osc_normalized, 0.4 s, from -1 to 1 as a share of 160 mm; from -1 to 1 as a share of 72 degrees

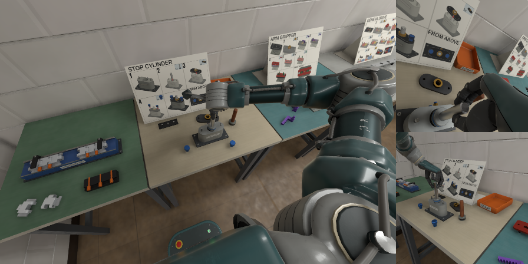R 509 -245 175, -1 0 -100, 83 -56 -1, 11, tips 15 33 124, 24 60 125, 6 58 125, -10 42 56, -22 42 51. Base. Head -20 55. Camera 122 -30 671, 54 -19 -82, -34 -94 0

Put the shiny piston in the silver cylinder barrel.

[-0.006, 0.007, -0.062, 0.000, 0.000, 0.000, 1.00, 0.000, 0.000, 0.000, 0.000, 0.000, 0.000, 0.000, 0.000, 0.000, 0.000, 0.000, 0.000, 0.000, 0.000, 0.000, 0.000, 0.000, 0.000, 0.000, 0.000]
